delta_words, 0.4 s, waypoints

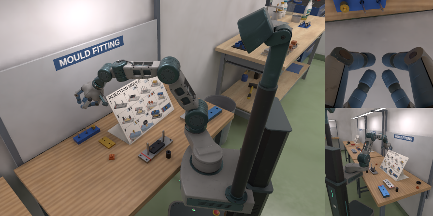R -416 728 1043, -61 77 17, -79 -60 -13, 22, tips 0 -21 157, 20 0 157, 0 20 157, -20 0 157. Base. Camera 1819, 0 59 81, 100 1 0

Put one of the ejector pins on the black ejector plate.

R left 24 down 102 away 7 tipnear 6 tipright 23 close 1t500501500i500500500m500500500r500500500 B500500500
